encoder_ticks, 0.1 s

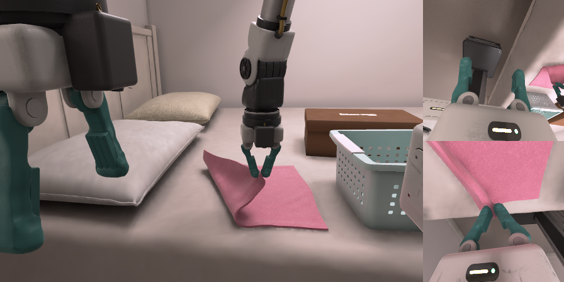R joints 36 31 -10 127 15 23 23, 286 -408 101, 1 0 -100, -99 -16 -1, 3. L joints -34 23 0 104 0 53 34, 399 -52 238, 0 0 -100, 0 -100 0, 72. Torso joints 527. Camera 282 81 312, 19 -94 -29, -98 -19 -4
2456,2404,1932,3490,2216,2304,2308,3,1662,2311,2052,3228,2046,2653,2438,72,527

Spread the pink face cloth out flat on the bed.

2571,2438,1958,3516,2224,2245,2205,0,1662,2311,2052,3228,2046,2653,2439,72,527
